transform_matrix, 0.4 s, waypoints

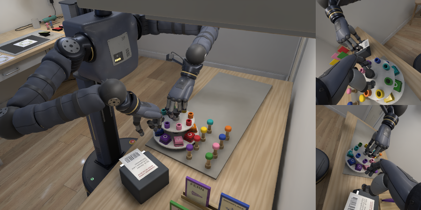R 444 -245 948, 0 0 -100, 37 93 0, 32, tips 15 23 124, 24 70 125, 7 71 125, -10 40 66, -21 39 59. L 460 -90 933, 0 0 -100, 3 100 0, 41, tips 15 -19 124, 23 -75 125, 6 -75 125, -10 -40 66, -21 -39 60. Base. Camera 838 -716 1479, -49 66 -58, 82 57 -4
right matrix: -0.929 0.370 0.001 0.444 0.370 0.929 -0.001 -0.245 -0.001 -0.001 -1.000 0.948; gripper: 0.032; thumb: 0.015 0.023 0.124; index: 0.024 0.070 0.125; middle: 0.007 0.071 0.125; ring: -0.010 0.040 0.066; little: -0.021 0.039 0.059
left matrix: -0.999 0.034 0.001 0.460 0.034 0.999 0.004 -0.090 -0.001 0.005 -1.000 0.933; gripper: 0.041; thumb: 0.015 -0.019 0.124; index: 0.023 -0.075 0.125; middle: 0.006 -0.075 0.125; ring: -0.010 -0.040 0.066; little: -0.021 -0.039 0.060
base: 0.000 0.000 0.000

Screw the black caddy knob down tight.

right matrix: -0.929 0.370 0.001 0.444 0.370 0.929 -0.001 -0.245 -0.001 -0.001 -1.000 0.949; thumb: 0.015 0.023 0.125; middle: 0.007 0.071 0.126
left matrix: -0.827 -0.562 0.002 0.460 -0.562 0.827 0.002 -0.091 -0.003 0.001 -1.000 0.933; thumb: 0.015 -0.018 0.124; index: 0.024 -0.075 0.125
